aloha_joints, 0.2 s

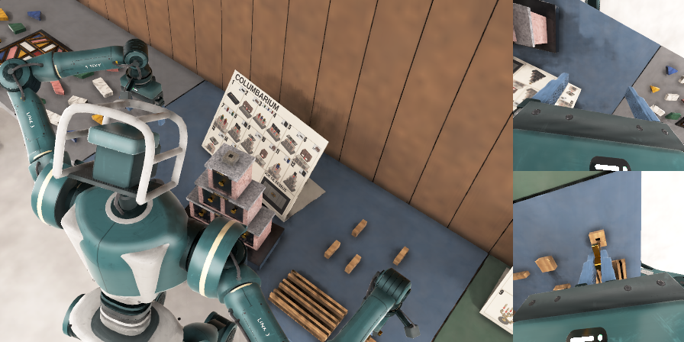R joints 92 131 -87 114 -90 95 -92, 141 -586 117, 0 -1 -100, -96 27 -1, 10. L joints 134 48 -110 107 -59 95 50, 396 212 281, 0 0 -100, 10 99 0, 104. Torso joints 348. Base. Camera -486 -507 1308, 61 25 -75, 42 -91 4
[2.339, 0.840, -1.920, 1.873, -1.029, 1.665, 0.866, 0.94, 1.610, 2.287, -1.510, 1.982, -1.564, 1.658, -1.598, 0.09, 0.348, 0.000, 0.000, 0.000]

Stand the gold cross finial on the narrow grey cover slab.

[2.339, 0.840, -1.920, 1.873, -1.029, 1.664, 0.866, 0.94, 1.607, 2.285, -1.499, 1.981, -1.559, 1.667, -1.598, 0.00, 0.348, 0.000, 0.000, 0.000]
